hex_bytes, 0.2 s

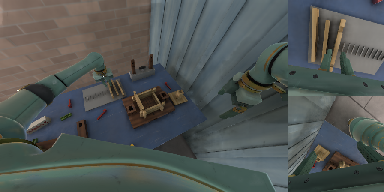R 328 352 193, 0 100 1, -34 0 -94, 110. L -259 535 446, 0 100 0, -91 0 -42, 23. Base. Camera 614, 0 84 55, 100 0 0

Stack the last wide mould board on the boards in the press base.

8008008008008008000008007FC80E800800800C9E800800800
